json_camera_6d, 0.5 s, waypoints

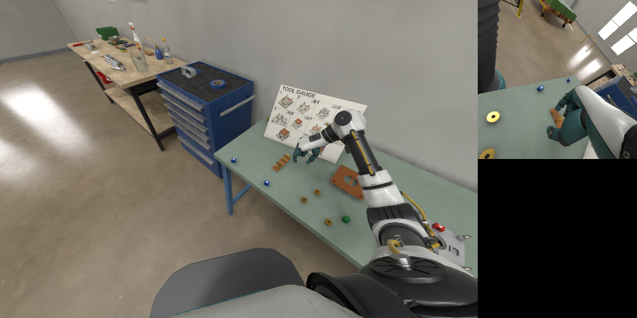R 268 8 677, 0 66 75, -99 -10 9, 21, tips 15 22 124, 15 72 126, 7 44 74, -10 41 66, -22 39 60. Base. Head -12 48. Camera 1502, 0 -66 -75
{"arm": {"position": [0.268, 0.008, 0.677], "rotation": [-0.132, 0.746, -0.653, -0.991, -0.099, 0.087], "gripper": 0.021, "thumb": [0.015, 0.022, 0.124], "index": [0.015, 0.072, 0.126], "middle": [0.007, 0.044, 0.074], "ring": [-0.010, 0.041, 0.066], "little": [-0.022, 0.039, 0.060]}, "base": [0.000, 0.000, 0.000], "head": [-0.210, 0.838]}

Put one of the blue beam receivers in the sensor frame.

{"arm": {"position": [0.130, 0.077, 0.711], "rotation": [-0.542, 0.636, -0.550, -0.840, -0.406, 0.359], "gripper": 0.027, "thumb": [0.015, 0.018, 0.124], "index": [0.015, 0.075, 0.126], "middle": [0.007, 0.044, 0.074], "ring": [-0.010, 0.041, 0.065], "little": [-0.021, 0.039, 0.060]}, "base": [0.000, 0.000, -0.001], "head": [-0.210, 0.838]}
